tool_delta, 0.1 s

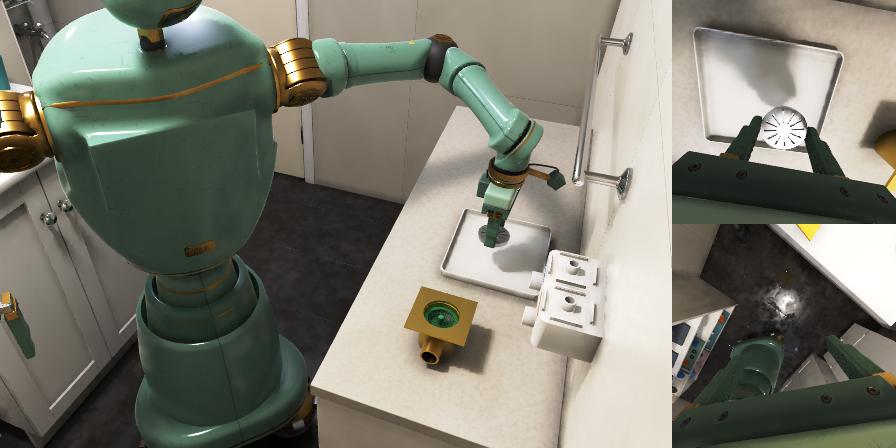R -439 551 420, 0 100 0, -90 0 -44, 110. L 303 696 841, 0 100 0, -46 0 -89, 58. Camera 781, 0 63 78, 100 1 0

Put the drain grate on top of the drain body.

R500500500 L499514485500499500490
